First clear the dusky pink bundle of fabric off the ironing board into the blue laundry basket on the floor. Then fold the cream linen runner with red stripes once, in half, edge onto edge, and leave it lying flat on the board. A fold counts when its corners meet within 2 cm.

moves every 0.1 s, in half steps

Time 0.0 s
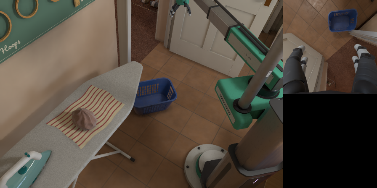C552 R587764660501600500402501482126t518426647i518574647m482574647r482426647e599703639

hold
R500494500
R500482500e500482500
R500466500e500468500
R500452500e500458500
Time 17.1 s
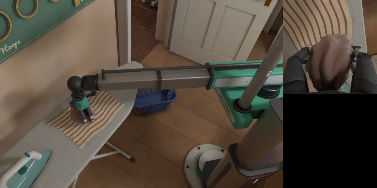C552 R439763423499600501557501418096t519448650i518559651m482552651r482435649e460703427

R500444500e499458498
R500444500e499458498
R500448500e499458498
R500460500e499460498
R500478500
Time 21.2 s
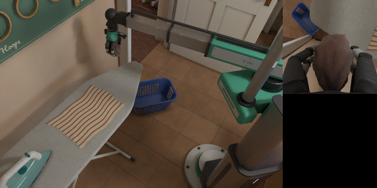C552 R470751539500600501460501408074t518459648i518548649m482539649r482445650e492690530

R549500570502520499500
R548500569500520500500
R547500570500520500500
R548500569500520500500
R552500566500520500500
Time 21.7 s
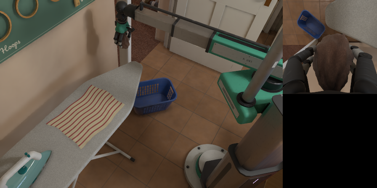C552 R483751558500600500443501418073t518459648i518547649m482539649r482445650e504690547

R552500564502520499500
R551500559502520499500
R553500555500520500500
R556500556500520500500
R553500555500518500500
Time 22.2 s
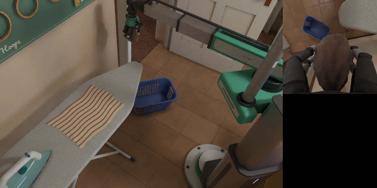C552 R497751575501600500428501430073t518459648i518547649m482539649r482446650e517690562

R551500552502518499500
R552500551502520499500
R556500548500518500500
R556500548500518500500
R554500547500518500500
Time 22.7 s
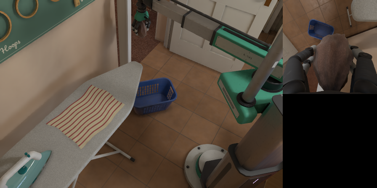C552 R512751589501600500417501444072t518459648i518547649m482539649r482446650e531690574

R552500544500516500500
R551500542500516500500
R550500540502516499500
R550500538502516499500
R549500533500516500500
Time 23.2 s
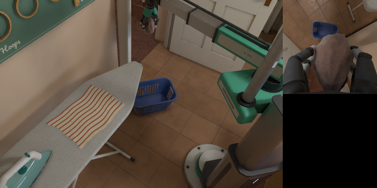C552 R525751601501600500409501458072t518459648i518547649m482539649r482446650e543690584

R548500532500516500500
R548500532500514500500
R547500530500512500500
R545500527500514500500
R542500524502514499500
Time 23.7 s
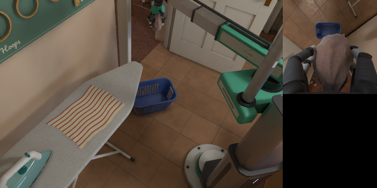C552 R538751609501600500404501471072t518459648i518547649m482539649r482446650e555690592

R539500523502512499500
R537500523500510500500
R523500515500506500500
R509500506
hold
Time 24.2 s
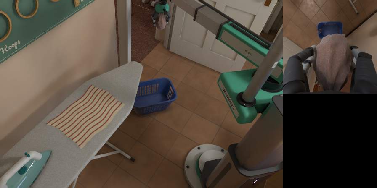C552 R544751613501600500403501477072t518459648i518547649m482539649r482446650e562690596

hold
hold
R500504500
R500512500e501512502
R500518500e501520502
R500524500e500524500
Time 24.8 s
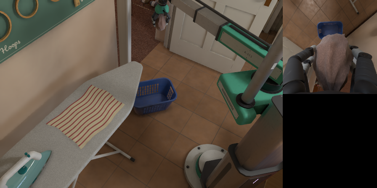C552 R544754613501600500403501477072t518459648i518547649m482539649r482446650e562692596

R502530499e500532500
R500538500e500536500
R500542500e500540503
R500548500e498542501
R500552500e498542501
